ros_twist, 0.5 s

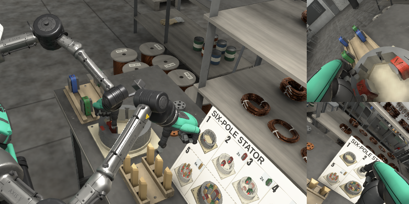R 535 -339 1074, 0 0 -100, 100 0 0, 72, tips 15 -12 123, 15 106 124, 6 44 75, -10 40 66, -21 39 59. L 466 2 909, 2 0 -100, -1 -100 0, 26, tips 14 -19 124, 15 -75 125, 6 -45 63, -10 -43 56, -22 -41 51. Camera 132 -879 1742, 39 68 -62, 88 -47 4

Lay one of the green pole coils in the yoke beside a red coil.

right_twist: {linear: {x: 0.000, y: 0.000, z: 0.000}, angular: {x: 0.00, y: 0.00, z: 0.00}}
right_gripper: {position: 0.071}
right_thumb: {thumb_x: 0.000, thumb_y: 0.000, thumb_z: 0.000}
right_index: {index_x: 0.000, index_y: 0.000, index_z: 0.000}
right_middle: {middle_x: 0.000, middle_y: 0.000, middle_z: 0.000}
right_ring: {ring_x: 0.000, ring_y: 0.000, ring_z: 0.000}
right_little: {little_x: 0.000, little_y: 0.000, little_z: 0.000}
left_twist: {linear: {x: 0.048, y: 0.201, z: 0.061}, angular: {x: 0.00, y: 0.02, z: 0.00}}
left_gripper: {position: 0.032}
left_thumb: {thumb_x: 0.001, thumb_y: 0.003, thumb_z: 0.000}
left_index: {index_x: 0.000, index_y: -0.004, index_z: 0.000}
left_middle: {middle_x: 0.000, middle_y: 0.001, middle_z: 0.016}
left_ring: {ring_x: 0.000, ring_y: 0.003, ring_z: 0.010}
left_little: {little_x: -0.001, little_y: 0.002, little_z: 0.010}
